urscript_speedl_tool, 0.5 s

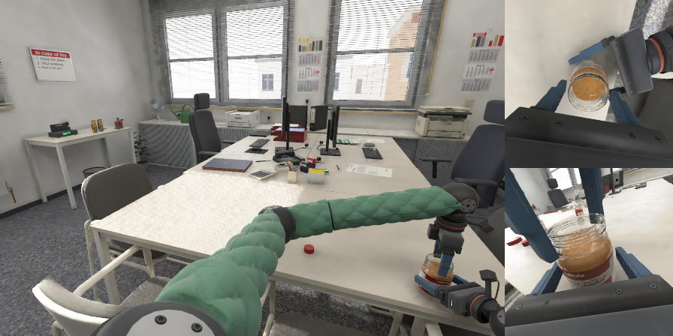R 554 569 629, -20 18 96, 98 1 20, 93. L 555 507 622, 0 100 0, -45 0 -89, 78. Camera 612, 0 32 95, 100 1 0

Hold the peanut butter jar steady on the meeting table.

speedl(in_tool([-0.002, -0.001, 0.000, 0.01, 0.01, 0.00]), a=5) # right
rq_move(102) # right
speedl(in_tool([0.001, 0.001, -0.001, 0.00, 0.00, 0.00]), a=5) # left
rq_move(33) # left
